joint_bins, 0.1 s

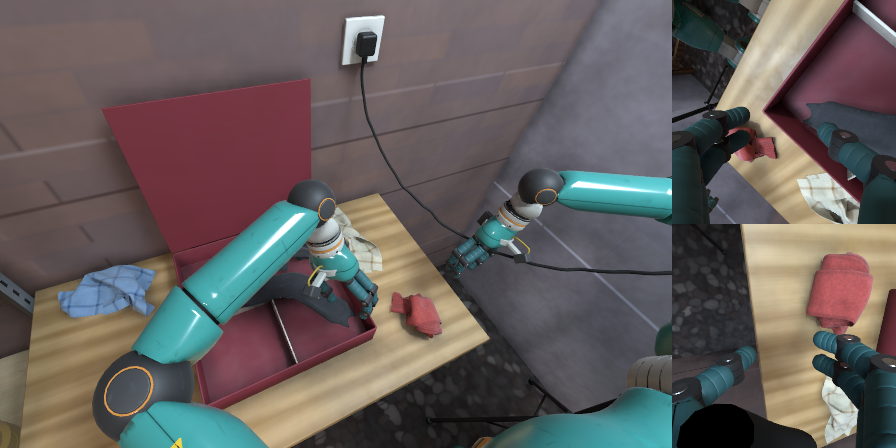R joints 133 94 -93 121 116 -69 -39, 451 -209 844, 0 31 -95, -1 95 31, 50, tips 0 -34 145, 12 33 147, -12 33 147. L joints 120 62 -67 98 121 -95 -77, 461 89 881, -31 -22 -93, 76 54 -38, 59, tips 0 39 146, 12 -37 147, -12 -38 147. Torso joints 299. Base. Camera 224 278 1447, 56 -34 -75, -43 -90 8

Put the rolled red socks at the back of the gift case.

126 125 127 137 120 135 146 82 128 130 128 128 125 128 128 126 128 128 128 128 128 128 128 128 121 128 128 128 128 128 128 128 128 128 128 128 128 128
